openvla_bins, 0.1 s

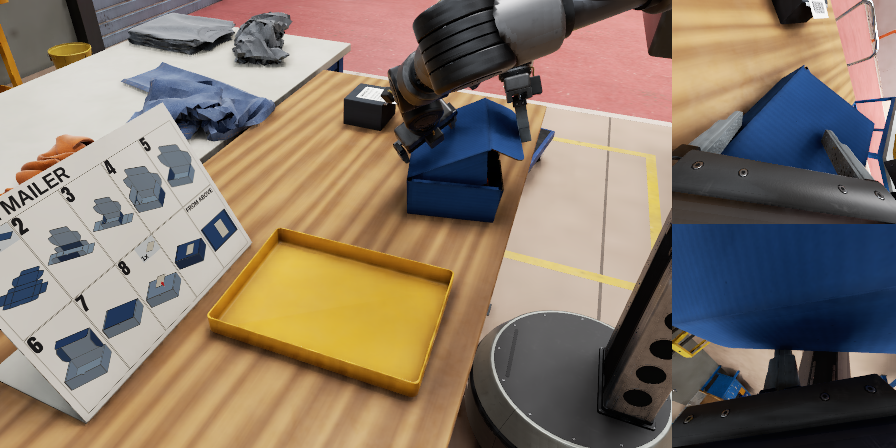R 388 -180 1070, 22 97 14, 30 -20 93, 0. L 197 -180 1122, 25 17 95, 79 -60 -10, 110. Base. Camera 635, 0 -80 -60

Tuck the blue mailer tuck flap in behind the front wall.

124 128 131 130 122 136 0 128 128 128 128 128 128 255 128 128 128
